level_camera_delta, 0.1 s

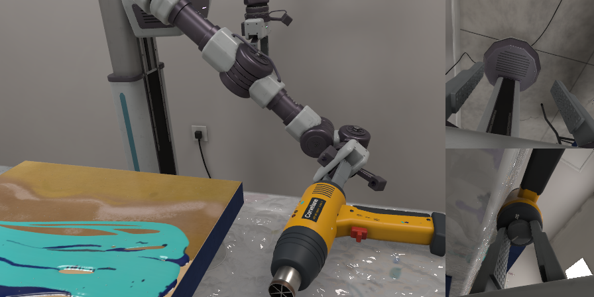R 155 372 592, -46 0 -89, 57 -77 -29, 31. L 87 248 1112, 0 100 0, -34 0 -94, 104. Camera 1169, -4 41 91, 100 9 0

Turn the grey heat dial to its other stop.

R500500500499500500490 L500500500500500500500
